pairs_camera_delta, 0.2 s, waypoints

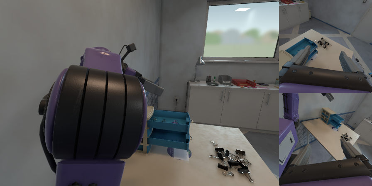R 304 156 15, -36 18 91, 74 -55 40, 94. L 52 -20 530, 87 38 32, 22 27 -94, 94. Camera 521, 0 -96 -27

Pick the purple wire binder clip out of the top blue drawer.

R: position x=+0 y=+0 z=+0 | L: position x=+69 y=+0 z=+73 rotation rx=+0.7 ry=-6.4 rz=-8.7
